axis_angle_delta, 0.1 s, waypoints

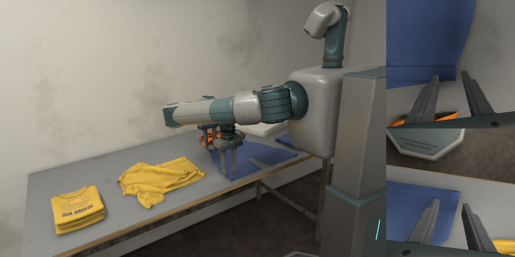R 349 251 44, 0 -1 -100, -7 100 -1, 42. L 645 189 41, 0 0 -100, -7 100 0, 42. Base. Camera -599 823 665, 86 -37 -34, -42 -90 -8

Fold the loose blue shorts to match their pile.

right position: -0.1 0.6 -0.6; rotation: 0.87 -0.49 0.02 0.3
left position: 0.0 0.0 -0.5; rotation: -0.65 -0.32 -0.69 0.7
base: 0.0 0.0 0.0
